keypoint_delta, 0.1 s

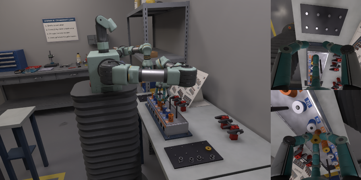R 156 451 1047, 0 100 -1, -64 0 77, 22, tips 0 -18 146, 16 10 145, -17 10 146. L 86 400 1453, 0 100 0, 70 0 71, 41, tips 0 28 146, 25 -14 146, -25 -14 147. Base. Camera 625, -2 34 94, 100 6 0

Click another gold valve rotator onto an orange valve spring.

R499517525490501513509500490t500510496i487495494m516491492 L500501500503500503496499497t500499500i500500500m500500500 B500500500
